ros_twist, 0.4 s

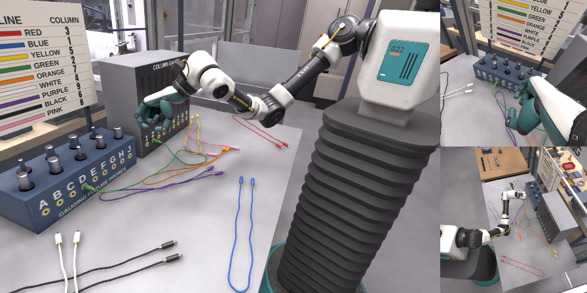R 575 -441 207, 39 16 -91, 38 -93 0, 10, tips 17 29 107, 18 66 108, 7 43 74, -10 40 65, -21 39 59. Base. Camera 917 93 515, -67 -56 -48, -67 74 8

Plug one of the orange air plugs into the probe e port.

twist: {linear: {x: -0.071, y: -0.022, z: -0.025}, angular: {x: -0.01, y: 0.03, z: 0.70}}
gripper: {position: 0.010}
thumb: {thumb_x: 0.000, thumb_y: 0.000, thumb_z: 0.000}
index: {index_x: 0.000, index_y: 0.000, index_z: 0.000}
middle: {middle_x: 0.000, middle_y: 0.000, middle_z: 0.000}
ring: {ring_x: 0.000, ring_y: 0.000, ring_z: 0.000}
little: {little_x: 0.000, little_y: 0.000, little_z: 0.000}
cmd_vel: {linear: {x: 0.000, y: 0.000}, angular: {z: 0.000}}
